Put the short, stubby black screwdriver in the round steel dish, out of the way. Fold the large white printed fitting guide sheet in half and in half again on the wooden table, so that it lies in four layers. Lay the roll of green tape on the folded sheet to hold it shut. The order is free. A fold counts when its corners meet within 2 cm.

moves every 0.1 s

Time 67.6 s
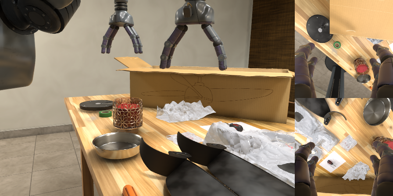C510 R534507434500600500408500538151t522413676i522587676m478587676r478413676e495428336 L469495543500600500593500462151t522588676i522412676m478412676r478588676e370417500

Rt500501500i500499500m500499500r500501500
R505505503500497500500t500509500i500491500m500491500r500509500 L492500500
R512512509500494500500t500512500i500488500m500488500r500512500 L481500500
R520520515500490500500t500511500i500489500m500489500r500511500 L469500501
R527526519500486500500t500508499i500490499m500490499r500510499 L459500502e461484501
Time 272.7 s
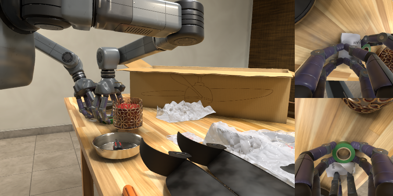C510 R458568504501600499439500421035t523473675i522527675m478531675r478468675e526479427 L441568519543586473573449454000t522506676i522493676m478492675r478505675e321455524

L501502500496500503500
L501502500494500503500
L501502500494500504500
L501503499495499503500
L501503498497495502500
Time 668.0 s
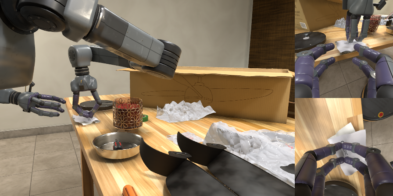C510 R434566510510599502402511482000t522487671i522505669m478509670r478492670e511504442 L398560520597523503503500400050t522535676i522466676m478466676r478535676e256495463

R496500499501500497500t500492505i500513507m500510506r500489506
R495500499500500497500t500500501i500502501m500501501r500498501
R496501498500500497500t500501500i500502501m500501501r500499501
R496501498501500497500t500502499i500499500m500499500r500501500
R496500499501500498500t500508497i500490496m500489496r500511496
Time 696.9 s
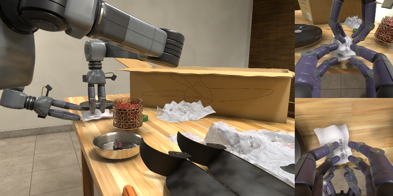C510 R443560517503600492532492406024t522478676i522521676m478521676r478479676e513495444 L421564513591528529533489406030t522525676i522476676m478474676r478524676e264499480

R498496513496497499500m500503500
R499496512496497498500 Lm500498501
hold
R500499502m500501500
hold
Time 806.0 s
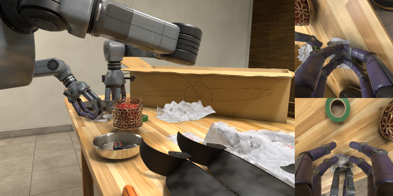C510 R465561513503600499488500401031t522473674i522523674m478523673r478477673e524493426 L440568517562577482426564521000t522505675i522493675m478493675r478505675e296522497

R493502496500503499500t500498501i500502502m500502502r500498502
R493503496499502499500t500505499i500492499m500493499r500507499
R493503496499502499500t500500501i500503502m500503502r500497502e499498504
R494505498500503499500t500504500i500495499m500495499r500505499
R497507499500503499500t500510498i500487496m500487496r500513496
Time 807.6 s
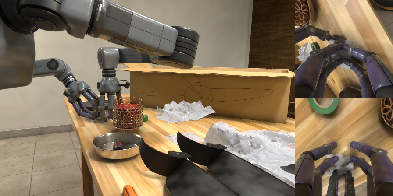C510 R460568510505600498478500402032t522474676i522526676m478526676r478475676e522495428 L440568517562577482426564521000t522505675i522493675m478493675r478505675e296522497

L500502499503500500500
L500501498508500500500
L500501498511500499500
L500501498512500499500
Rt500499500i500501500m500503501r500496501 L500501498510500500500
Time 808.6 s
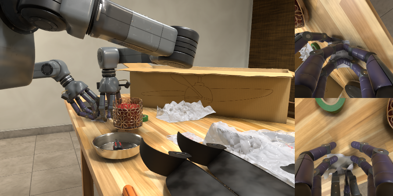C510 R460568512505600500487500401038t522471676i522529676m478528676r478472676e522495428 L440567516562578497427560532000t522505675i522492675m478493675r478506675e294522495

R498503504500494499500t500497500i500503500m500508501r500491501
R498504504500495500500r500491501
R498504503500495500500t500497500i500503500m500509501r500490501
R498503502500495499500r500490501
R499503502500496499500r500490501
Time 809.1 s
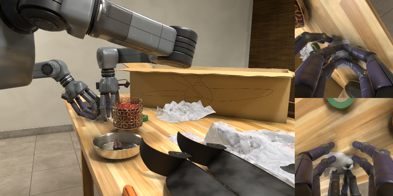C510 R459568513505600500497500400046t522467676i522532676m478533675r478466676e521495430 L440567516562578497427560532000t522505675i522492675m478493675r478506675e293522495

hold
Rr500494501
Rm500505502r500495501
Rr500496502
Rr500497502
R500504500
R500503499503500500500r500498501
R500501498509500499500m500504501
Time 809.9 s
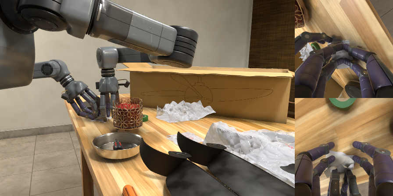C510 R459568514505600504498504400046t522467676i522533676m478535676r478465677e522495429 L440567516563578497427560532000t522505675i522492675m478493675r478506675e294522495

R500501497510502499500t500499500i500501500
R502502498505506499500r500498500
R502503499501509500500t500499500i500502500m500505501r500500499
R503503500500510500500i500501500r500502499
R503503499500510499500t500499500i500502500
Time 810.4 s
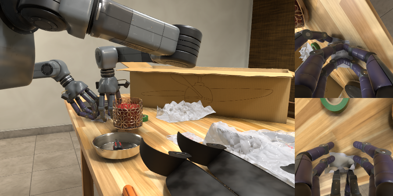C510 R460567513506599509485510402049t522466676i522534676m478536676r478464676e524494425 L440567516563578497427560532000t522505675i522492675m478493675r478506675e294522495

R503503499500510499500i500501500
R503504499499508500500t500499500
R502505500496504501500
R501505501494501501500m500502501
R501506502493501501500
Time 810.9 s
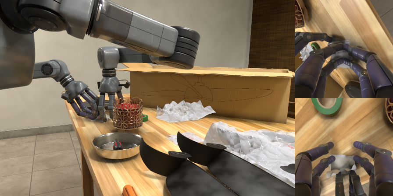C510 R461568512505600502476503403050t522465676i522535676m478536676r478465676e522495427 L440567516562578497427560532000t522505675i522492675m478493675r478506675e294522495

R501505501495501500500m500502501
hold
Rm500501501
Rm500500501
hold
hold
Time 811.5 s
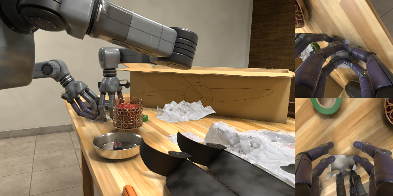C510 R461568513505600499475500403050t522465676i522535676m478536676r478465676e521496429 L440567516563578497427560532000t522505675i522492675m478493675r478506675e294522495

R500504501500497499500t500499500i500501500m500501501r500499500
R499504502500494499500t500498500i500502500m500502501r500498500
R498504503500493500500
R498504503500493500500t500498500i500502500m500503501r500497500
R498504503500492499500r500497500
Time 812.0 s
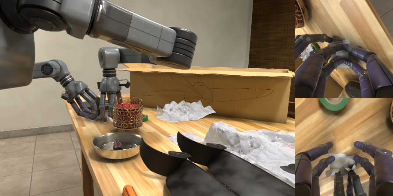C510 R460568514504600499486499401055t522463676i522537676m478537676r478464676e521496430 L440567516562578497427560532000t522505675i522492675m478493675r478506675e293522495

R498504503501492499500t500498500i500502500m500504500r500495500
R498504503501493499500m500504500
R498504502500494499500r500496501 L501503500
R499503501500496499500
Rm500503501
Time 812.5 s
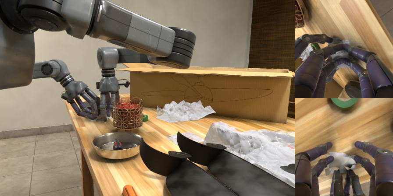C510 R459568515505600500497500400058t522461676i522538676m478539676r478461676e520496431 L440567516562578497427560532000t522505675i522492675m478493675r478506675e294522495

hold
hold
R500500500
R500497500
R500497500
R501498500m500498500r500501500
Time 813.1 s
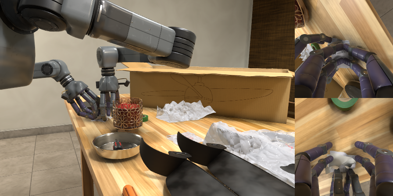C510 R459567515505600500497500400058t522461676i522538676m478541677r478459676e520495432 L440567516562578497427560532000t522505675i522492675m478493675r478506675e294522495

R502496500501499500500m500498499r500502500
R503492499502499500500
R503491499503499500500
R503492499503500500500t500501500i500499500m500498500r500502499
R504495498503503500500i500500501m500499500
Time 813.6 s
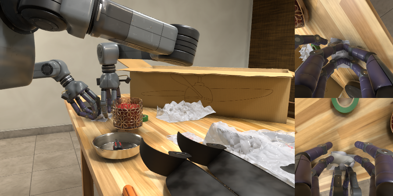C510 R460563515505600504497505400057t522462676i522538676m478538676r478461676e522494429 L440567516562578497427560532000t522505675i522492675m478493675r478506675e294522495

R505497497503507500500i500499500
R505499496502509500500
R505499497502510500500t500501500i500498499m500499500
R504499497502510500500i500499500
R504499497502509499500i500501500
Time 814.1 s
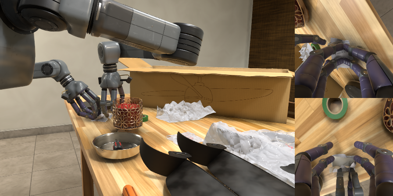C510 R463562513507599508480509402055t522463676i522537676m478538676r478462675e524493425 L440567516562578497427560532000t522505675i522492675m478493675r478506675e294522495

R503500498501505499500i500501500
R501500499500502500500
hold
hold
R499503501498501501500
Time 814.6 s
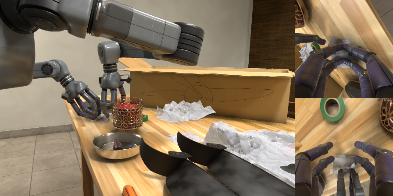C510 R464562512507599508476509403055t522463676i522538676m478537676r478462675e525493424 L440567516562578497427560532000t522505675i522492675m478493675r478506675e294522495

R498505501496503501500
R498507501495505501500
R498507501495505501500
R498507501496504502500
R497507501497502501500t500501500i500499500m500499500
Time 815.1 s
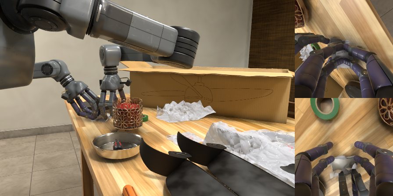C510 R462566512505600499469501405055t522463676i522538676m478537676r478462675e522495428 L440567516562578497427560532000t522505675i522492675m478493675r478506675e294522495

R497505501498499500500r500501500
R498504501499497500500
R499503501500496500500
R498503501500495500500r500500501
R499504501500496500500r500501500
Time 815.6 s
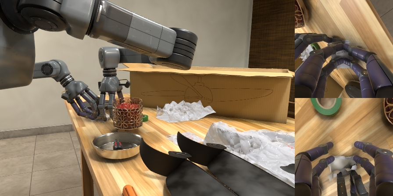C510 R461568513505600498475499403054t522464676i522537676m478537676r478462676e521496430 L440567516562578497427560532000t522505675i522492675m478493675r478506675e294522495

R500505501
R500504500500499501500r500501500
hold
Rr500501501
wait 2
R499504500499498499500t500499500i500501500m500500501r500499501
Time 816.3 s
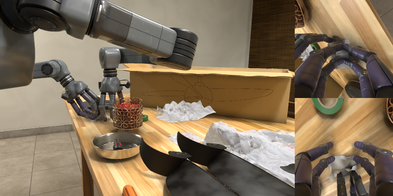C510 R461568513504600499476500403054t522464676i522537676m478537676r478464676e521496429 L440567516562578497427560532000t522505675i522492675m478493675r478506675e294522495

R498504501499496499500t500498500i500502500m500502501r500498501
R498504502499495500500r500497501
R498504503499494500500t500497500i500502500m500503500r500496501
R498504502499494500500t500498500m500504500r500495501
R498504502500495500500t500498500i500502500m500505500r500494501
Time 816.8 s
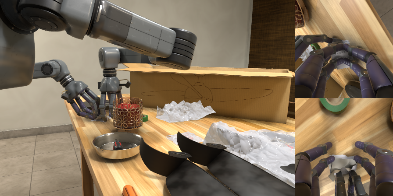C510 R460568514505600499485499401059t522461676i522539676m478539676r478463676e521496430 L440567516562578497427560532000t522505675i522492675m478493675r478506675e294522495

R497504502500495499500r500493501
R497504502499495499500t500498500i500503500m500505500r500491501
R497504503499495500500t500498500
R498504502499495500500r500492501
Rr500492501
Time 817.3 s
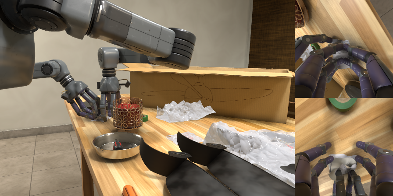C510 R460568515505600499493500400064t522459676i522542676m478542676r478460676e520496432 L440567516562578497427560532000t522505675i522492675m478493675r478506675e293522495

Rr500492501
R499504501500499500500r500492501
hold
Rm500501501r500492501
hold
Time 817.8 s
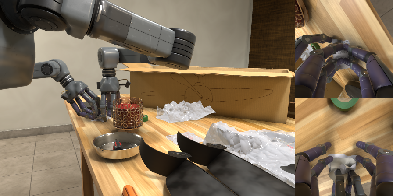C510 R460568516505600500495500400064t522458676i522542676m478543676r478459676e520496431 L440567516563578497427560532000t522505675i522492675m478493675r478506675e293522495

R499503500498500500500
R499501501494500500500m500501501
R500500502491500500500m500500501
R500500502493500500500m500498499
Rt500503500i500497500m500495499r500500501
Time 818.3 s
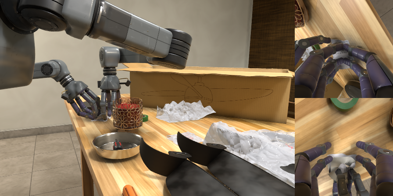C510 R459567516504599491495491401064t522458676i522542676m478543676r478457676e518496435 L440567517563578497427560532000t522505675i522492675m478493675r478506675e293522495

R499503501498501500500t500505499i500493499m500493498r500506499
R500503502t500512498i500483497m500484497r500517497
R500503502t500518496i500475494m500475494r500526494
R499503500500500499500t500497501i500504501m500503501r500499501
R500503499506500499500m500512503r500489503
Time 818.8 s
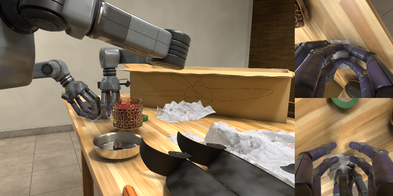C510 R459568516505599491494491401039t522469675i522527674m478529674r478473673e517496437 L440567517563578497427560532000t522505675i522492675m478493675r478506675e294522495

R500504499510499499500m500518504r500485504
R501504499507499499500m500507501r500486503
R501504500503500500500r500487502
Rr500490501 L500502502495500500500
Rr500491501 L500501502490500501500
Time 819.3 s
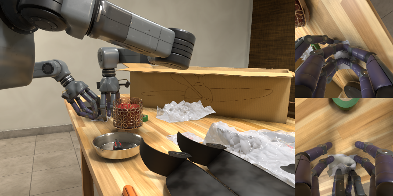C510 R459568516504600500495500400058t522461676i522538676m478538675r478462675e520496432 L440567517562578493427561529000t522505675i522492675m478493675r478505675e294522495

L501500502488501501500
Rm500503501r500492502 L500499503488501501500
L500498502492500500500
Rr500492502
hold
hold
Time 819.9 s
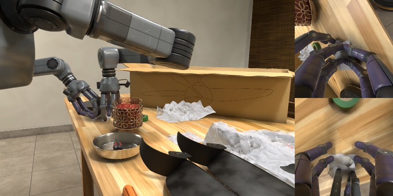C510 R459568516504600500495501400058t522461676i522538676m478538675r478461676e520496432 L440567517562576482426564521000t522505675i522492675m478493675r478506675e296522497

Rm500504501
Rt500499500i500502500m500505502r500491501
hold
R500504501499500499500t500498500i500503500m500507502r500489501
R500505502t500498500i500502500
R500505502500499499500t500497500i500502500m500509501r500488501
Rt500498500m500509501
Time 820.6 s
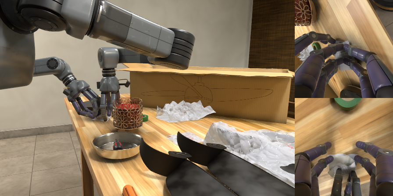C510 R459568517504600500496500400064t522458676i522541676m478540676r478458676e520496432 L440567517562576482426564521000t522505675i522492675m478493675r478506675e296522497

R500505501500499499500t500498500i500502500m500510501r500486501
R500505501m500510501
Rm500510501
Rm500511501
R500505500
hold
Rm500511501
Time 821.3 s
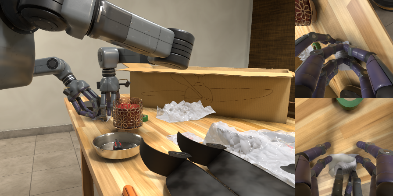C510 R459568518505600500497500400066t522457676i522543676m478542676r478456676e520496433 L440567517562576482426565521000t522505675i522492675m478493675r478505675e296522497

hold
Rm500511501
L500501500500498500500
L499501500500492501500
Rm500512501r500491501 L498500500500486501500
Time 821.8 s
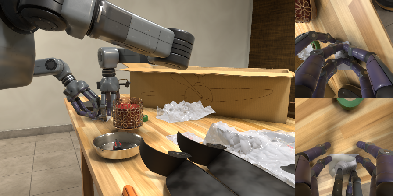C510 R459568518505600500497500400066t522457676i522543676m478543676r478455676e519496433 L440567517563577487424564514000t522505675i522492675m478493675r478505675e295522496

L498500500500484500500
L498500499500484499500
L498500499500484500500
Rr500493500 L498499499500486500500
L500499499501492500500
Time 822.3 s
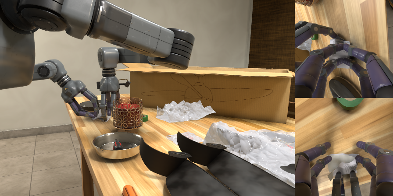C510 R459568518505600500497500400066t522457676i522543676m478543676r478454676e519496433 L439566517564577505423564493000t522505675i522492675m478493675r478506675e292525490

hold
Rr500495500
Rm500512501r500496501
hold
Rr500497501
L500501501
Rr500497501 L500502501
Rr500498501 L500504500
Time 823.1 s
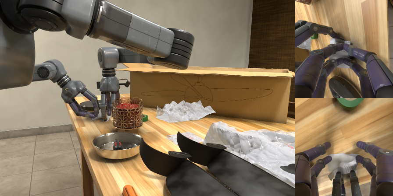C510 R459568518505600500497500400066t522457676i522543676m478544676r478455676e519496433 L439567517564577506423564493000t522505675i522492675m478493675r478506675e292526490

L500505500
L500504500
Rr500498500 L500505500
L501506500
Rr500498500 L501506500
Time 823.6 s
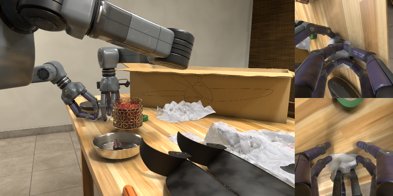C510 R459568518505600500496501400066t522457676i522543676m478544676r478455676e519496433 L439568517564577506424564493000t522505675i522492675m478493675r478505675e292526489

Rm500511501 L500507500
Rr500499500
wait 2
Rm500510501
Rr500499500
hold
Rr500500501
hold
L501506500
L501503500
L501500500
L501498501
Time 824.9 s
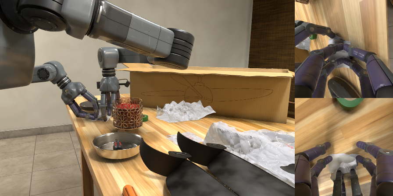C510 R459568518505600500496501400066t522457676i522543676m478544676r478456676e519496433 L439568517563577506423564493000t522505675i522492675m478493675r478505675e292526489

Rm500509501 L501496501499501499500
R500505498499499499500 L502497501500504499500
L503499501500508500500
Rm500508501r500500499 L504500502500510500500
L504500502500509500500
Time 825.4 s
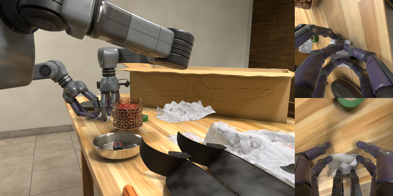C510 R459568518505600500497500400066t522457676i522543676m478545676r478457676e519496433 L440567517564577499423564500000t522505675i522492675m478493675r478505675e292524492

L502502501
Rm500507501r500499500 L501505500
L500505500
L500505500
Rm500506501 L501506500
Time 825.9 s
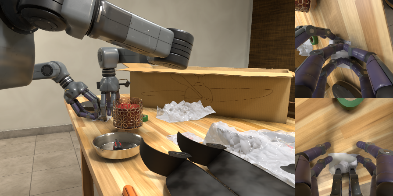C510 R459568518505600500497500400066t522457676i522543676m478545676r478457675e519496433 L440568518564576497424564504000t522505675i522492675m478492675r478505675e293524493

Rr500499501 L501507500
hold
hold
Rm500506501
Rm500505501
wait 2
R501500499499499500500t500499500i500501500r500499501
R501495498499497500500t500498500i500502500m500506501r500498501
